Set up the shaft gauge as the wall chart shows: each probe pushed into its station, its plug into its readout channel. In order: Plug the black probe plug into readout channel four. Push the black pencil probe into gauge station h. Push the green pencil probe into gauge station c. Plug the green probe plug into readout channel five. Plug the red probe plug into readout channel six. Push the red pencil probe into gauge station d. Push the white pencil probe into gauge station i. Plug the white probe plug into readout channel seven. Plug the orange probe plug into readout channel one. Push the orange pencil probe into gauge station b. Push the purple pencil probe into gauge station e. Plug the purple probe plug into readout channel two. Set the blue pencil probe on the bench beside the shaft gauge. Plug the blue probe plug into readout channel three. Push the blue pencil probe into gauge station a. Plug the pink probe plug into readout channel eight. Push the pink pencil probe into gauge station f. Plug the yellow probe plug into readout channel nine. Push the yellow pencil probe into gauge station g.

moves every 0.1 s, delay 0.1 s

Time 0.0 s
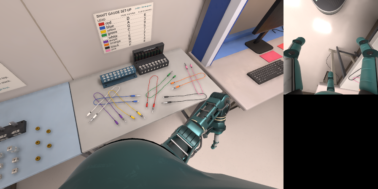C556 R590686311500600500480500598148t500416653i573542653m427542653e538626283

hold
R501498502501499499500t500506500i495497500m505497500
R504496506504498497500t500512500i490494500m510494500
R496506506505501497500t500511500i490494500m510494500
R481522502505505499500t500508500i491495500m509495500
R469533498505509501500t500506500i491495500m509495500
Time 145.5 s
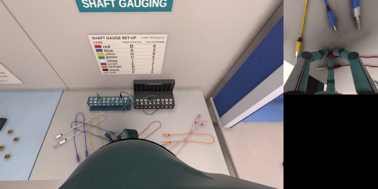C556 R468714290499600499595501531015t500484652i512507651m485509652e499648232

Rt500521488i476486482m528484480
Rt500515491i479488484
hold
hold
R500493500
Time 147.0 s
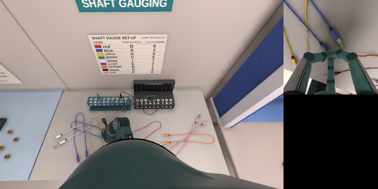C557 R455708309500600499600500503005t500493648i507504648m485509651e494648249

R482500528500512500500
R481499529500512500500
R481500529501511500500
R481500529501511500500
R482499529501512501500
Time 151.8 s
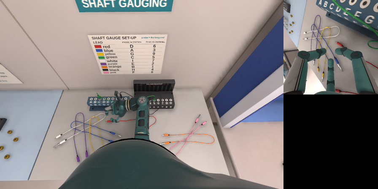C556 R452685337434575496575566498029t500477652i520511652m480512653e499642275

R506489501502495509500
R504491501501496507500
R503494500500497505500
R502497500501499503500
R501498500
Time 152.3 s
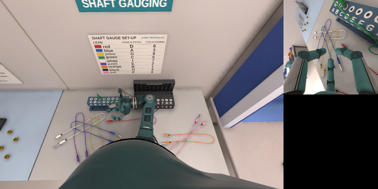C557 R455680338424564493564576506029t500477652i520511652m480512653e501640279

hold
hold
hold
R500502501
R500508500e500507502
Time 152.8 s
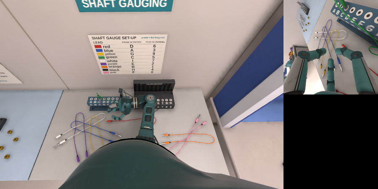C556 R455680338424564493564577506029t500477652i520511652m480512653e502640279

R500516500e500515501
R499523500e500519502
R500524500e500519503
R500521500e500519502
R500519500e500519501
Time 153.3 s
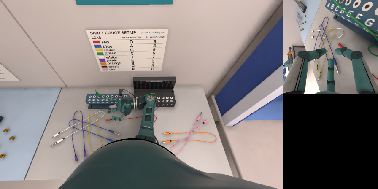C557 R455682338424564493564577506029t500477652i520511652m480512653e502639280

R500517500500500500500e500519501
R500518500e500519500
R500518500e500520500
R500518500e500520500
R500515500e500521499
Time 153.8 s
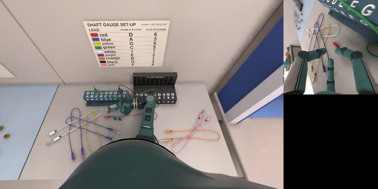C556 R455681338424564493564577506029t500477652i520511652m480512653e502640280

Re500514499
hold
hold
R500501499
hold
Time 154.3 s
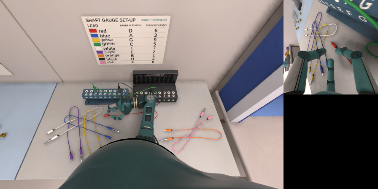C556 R455680338423564493564577506029t500477652i520511652m480512653e501640279

R499501500
R492505502
R483511503
R478513503
R478513503
R484513502
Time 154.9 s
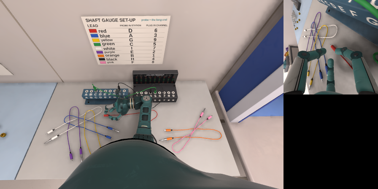C556 R447684339423564493564577506029t500477652i520511652m480512653e499639282

R491513501
R497511500
R499509499
hold
R500505499
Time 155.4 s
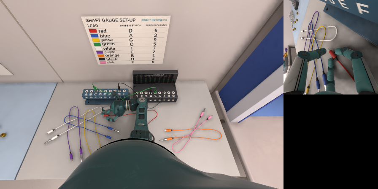C556 R444689339423564493563577506028t500477652i519511652m482511652e497638285

Ri502501501m498501501
Rm497502501
hold
Ri503502502m496502502
hold
Ri504502502m495503502
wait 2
Rt500505500i498499501m502499501
R500504499499500499500t500510500i492496501m507496501
Rt500512500i491495501m509495501
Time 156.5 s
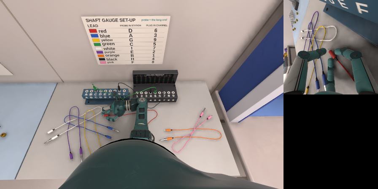C556 R444689340423564493564577506023t500480652i517510652m483510652e498638285

Rt500504498i496497498m504498498
Rt500506496i491495494m509495494
Rt500509494i485491490m515491490
Rt500509495i484491490m516491490
hold
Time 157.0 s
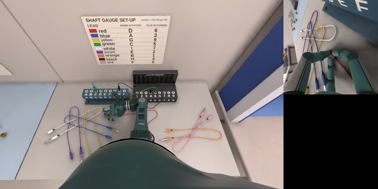C556 R444690339424564493564577505005t500494647i512507651m488507651e498638285

hold
Rt500500501
hold
hold
Rt500500499
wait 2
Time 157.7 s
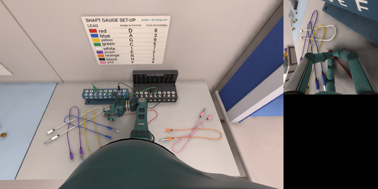C556 R444690339424564493564577505004t500496646i511507651m488507651e498638285

R500497500
R500492500
R499488500
R500486500
R500483499
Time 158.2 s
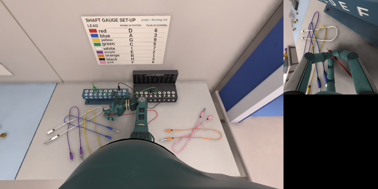C557 R444686339424564493564576505004t500496646i511507651m488507651e498639282

R500480499
R500482500
R500486500
R500491500
R500495500
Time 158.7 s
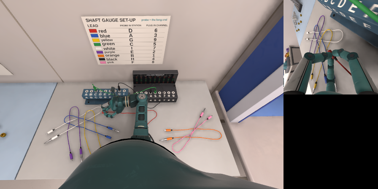C556 R444678339424565493564576505004t500496646i511507651m488507651e498640280

R500497500
hold
hold
hold
R504491500504500499500
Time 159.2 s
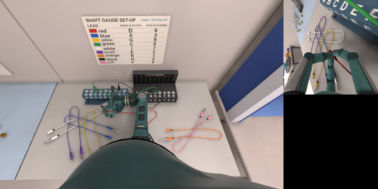C556 R444677339424564493564577505004t500496646i511507651m488507651e498641279

R509483500508500497500
R516486500513499495500
R523494499518499493500
R528498499522498491500
R531500498524498490500
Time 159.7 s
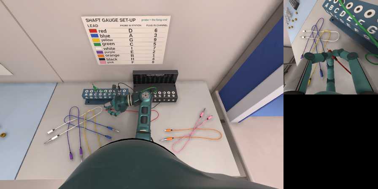C556 R454671339431572511572565527004t500496646i511507651m488507651e500643272

R533500498524498489500
R533499497524498488500
R534497497524498488500
R535496497523499487500
R536495497523500487500
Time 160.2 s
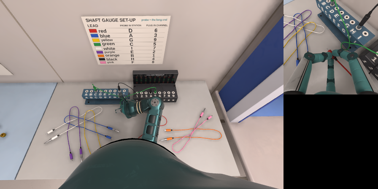C556 R473670339447573543581529551004t500496646i511507651m488507651e501647261

R537494498523500487500
R537492499523500487500
R537490500523500487500
R536488503523499486500
R534486507523498486500
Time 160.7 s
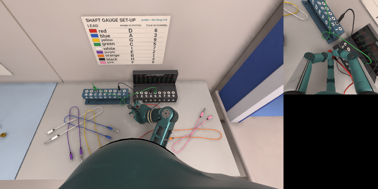C556 R494665340462558572582485555004t500496646i511507651m488507651e501648252

R532484511522496485500
R530482514521494484500
R528481517520493484500
R527481519519491484500
R527483521518490483500
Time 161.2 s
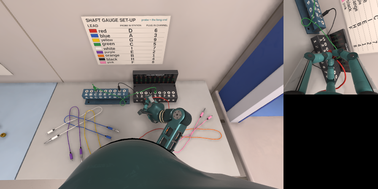C556 R510655348465536587565442550004t500496646i511507651m488507651e506647256

R529485522516489481500
R531490523513487480500
R532494524511486480500
R531499523508485481500t500501500
R529503522505483480500
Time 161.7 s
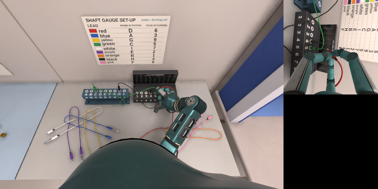C557 R527650360454529584527414544004t500496646i511507651m488507651e519641271

R523506520502482480500m516491491
R516507517500481481500t500501500
R509507515498481482500i484491491
R504506514497480482500t500502500
R500506512497480482500
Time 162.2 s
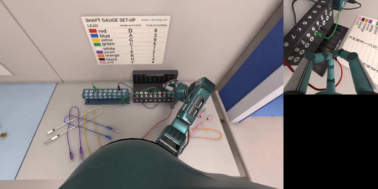C556 R534654369439547564480413545003t500496647i512507651m488507651e529628288

R497505510497479483500i483490490m517490490
R495505508496479484500t500502499
R494506507495479485500
R494507505495481486500
R494509504496484488500
